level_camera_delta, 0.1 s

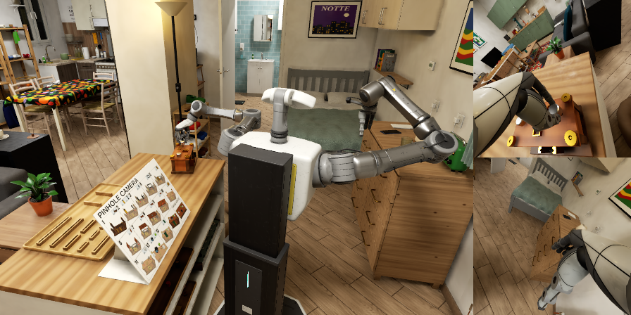R 610 481 1350, 0 100 0, 49 0 87, 104, tips 9 -10 133, 25 112 135, 7 113 135, -11 113 131. L -326 669 1665, 0 100 0, 94 0 34, 10, tips 16 -34 134, 17 -71 135, 7 -48 68, -11 -46 60. Base. Camera 808, 0 42 91, 100 0 0

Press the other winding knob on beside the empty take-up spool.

R500500500500500500500 L500506500500500500490t507473490i504528490r500500500 B500500500
